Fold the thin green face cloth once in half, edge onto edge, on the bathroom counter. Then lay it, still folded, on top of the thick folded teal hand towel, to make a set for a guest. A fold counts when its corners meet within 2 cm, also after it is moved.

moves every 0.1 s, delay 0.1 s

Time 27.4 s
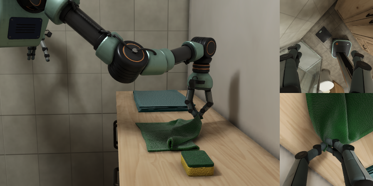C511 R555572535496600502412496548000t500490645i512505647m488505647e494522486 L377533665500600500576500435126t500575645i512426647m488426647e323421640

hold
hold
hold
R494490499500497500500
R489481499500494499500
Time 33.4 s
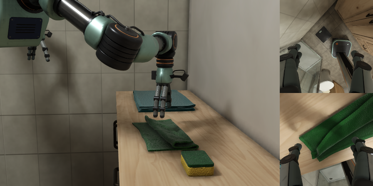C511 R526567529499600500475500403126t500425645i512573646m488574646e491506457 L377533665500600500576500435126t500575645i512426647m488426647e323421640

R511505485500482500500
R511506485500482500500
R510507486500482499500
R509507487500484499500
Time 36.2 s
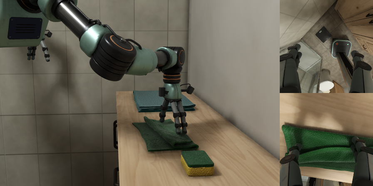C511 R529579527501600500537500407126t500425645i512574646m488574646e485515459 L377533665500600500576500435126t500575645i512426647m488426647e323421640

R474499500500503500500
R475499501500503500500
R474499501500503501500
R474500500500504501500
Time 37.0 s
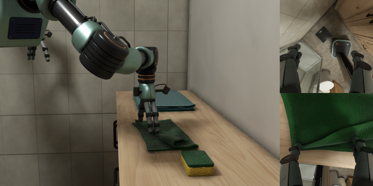C511 R507579527501600500527499404126t500425645i512574646m488574646e479514453 L377533665500600500576500435126t500575645i512426647m488426647e323421640

R480489501
R488479500
R499475499
R509476499
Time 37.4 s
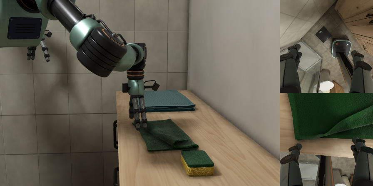C511 R500574528501600500524499403126t500425645i512574646m488574646e485505450 L377533665500600500576500435126t500575645i512426647m488426647e323421640

R523482500500501501500
R535488500
R542494500
R546498500501501500500
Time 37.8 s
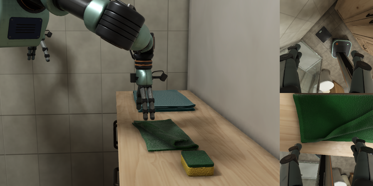C511 R511567528500600499523499403126t500425645i512574646m488574646e492497453 L377533665500600500576500435126t500575645i512426647m488426647e323421640

R545503500
R540506500500502499500
R529507500
R520506500
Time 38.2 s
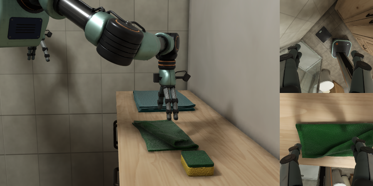C511 R530569528500600500520500402126t500425645i512574646m488574646e490511460 L377533665500600500576500435126t500575645i512426647m488426647e323421640

R510503499
R502501499
hold
R499499499500501500500
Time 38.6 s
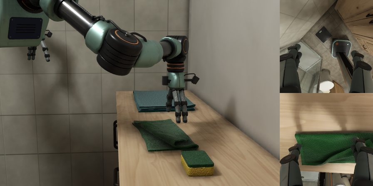C511 R534571529500600500520500402126t500425645i512574646m488574646e489513462 L377533665500600500576500435126t500575645i512426647m488426647e323421640

hold
R498499501
R495499509
R491500517502501500500
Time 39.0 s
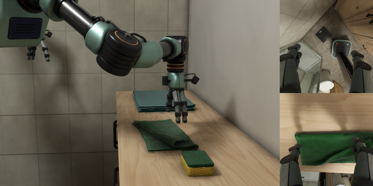C511 R534570529500600500520500402126t500425645i512574646m488574646e489515464 L377533665500600500576500435126t500575645i512426647m488426647e323421640

R487502523502502500500
R484504525502502500500
R481506526503502500500
R480507522
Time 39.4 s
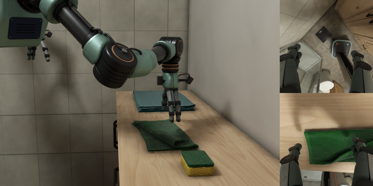C511 R528572539500600503517503402126t500425645i512574646m488574646e484526473 L377533665500600500576500435126t500575645i512426647m488426647e323421640

R480510518501501501500
R483511513
R486511505
R489510497
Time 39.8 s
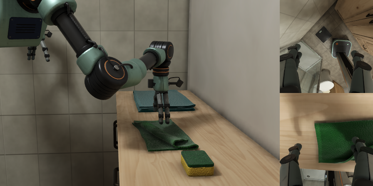C511 R520577547499600505516505401126t500425645i512574646m488574646e477534479 L377533665500600500576500435126t500575645i512426647m488426647e323421640

R492506491
R493502488
R494500486
R496499485
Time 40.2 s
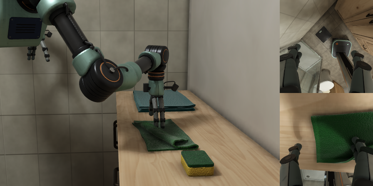C511 R517579543499600504516505401126t500425645i512574646m488574646e476532472 L377533665500600500576500435126t500575645i512426647m488426647e323421640

R498499484
R499499482
R499499482
R500499482
